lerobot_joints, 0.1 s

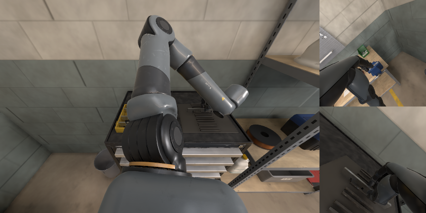R joints 149 89 64 129 121 77 45, -164 -591 37, 2 -17 -98, 14 -97 17, 10, tips 17 34 123, 25 60 125, 6 60 124, -13 40 66. L joints 114 44 -57 81 -99 103 -119, 498 -42 338, 0 0 -100, -100 0 0, 96, tips 17 13 122, 29 -106 123, 6 -107 125, -18 -107 121. Torso joints 635. Head -85 39. Camera 58 -86 437, 7 -77 -63, -100 -9 0
{"right_j1.pos": 149.1, "right_j2.pos": 89.1, "right_j3.pos": 63.7, "right_j4.pos": 129.2, "right_j5.pos": 121.4, "right_j6.pos": 77.1, "right_j7.pos": 45.2, "right_grip.pos": 10, "right_thumb_x.pos": 16.7, "right_thumb_y.pos": 33.6, "right_thumb_z.pos": 123.1, "right_index_x.pos": 24.7, "right_index_y.pos": 60.3, "right_index_z.pos": 124.7, "right_middle_x.pos": 5.6, "right_middle_y.pos": 59.9, "right_middle_z.pos": 124.3, "right_ring_x.pos": -13.1, "right_ring_y.pos": 40.3, "right_ring_z.pos": 66.3, "left_j1.pos": 113.9, "left_j2.pos": 44.0, "left_j3.pos": -57.0, "left_j4.pos": 81.3, "left_j5.pos": -98.5, "left_j6.pos": 103.0, "left_j7.pos": -119.5, "left_grip.pos": 100, "left_thumb_x.pos": 16.9, "left_thumb_y.pos": 12.6, "left_thumb_z.pos": 122.0, "left_index_x.pos": 29.1, "left_index_y.pos": -106.0, "left_index_z.pos": 123.5, "left_middle_x.pos": 5.6, "left_middle_y.pos": -106.9, "left_middle_z.pos": 124.6, "left_ring_x.pos": -18.0, "left_ring_y.pos": -107.0, "left_ring_z.pos": 121.0, "t1.pos": 634.9, "pan.pos": -84.9, "tilt.pos": 38.9}

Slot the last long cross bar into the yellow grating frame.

{"right_j1.pos": 149.3, "right_j2.pos": 89.5, "right_j3.pos": 64.0, "right_j4.pos": 129.0, "right_j5.pos": 121.9, "right_j6.pos": 77.0, "right_j7.pos": 44.7, "right_grip.pos": 10, "right_thumb_x.pos": 16.8, "right_thumb_y.pos": 33.8, "right_thumb_z.pos": 123.1, "right_index_x.pos": 24.4, "right_index_y.pos": 60.3, "right_index_z.pos": 124.7, "right_middle_x.pos": 5.6, "right_middle_y.pos": 59.6, "right_middle_z.pos": 123.9, "right_ring_x.pos": -13.3, "right_ring_y.pos": 40.2, "right_ring_z.pos": 65.8, "left_j1.pos": 113.9, "left_j2.pos": 44.0, "left_j3.pos": -57.0, "left_j4.pos": 81.3, "left_j5.pos": -98.5, "left_j6.pos": 103.0, "left_j7.pos": -119.5, "left_grip.pos": 100, "left_thumb_x.pos": 16.8, "left_thumb_y.pos": 12.6, "left_thumb_z.pos": 122.0, "left_index_x.pos": 29.1, "left_index_y.pos": -106.0, "left_index_z.pos": 123.5, "left_middle_x.pos": 5.6, "left_middle_y.pos": -106.9, "left_middle_z.pos": 124.6, "left_ring_x.pos": -18.0, "left_ring_y.pos": -107.0, "left_ring_z.pos": 121.0, "t1.pos": 634.9, "pan.pos": -84.9, "tilt.pos": 38.9}
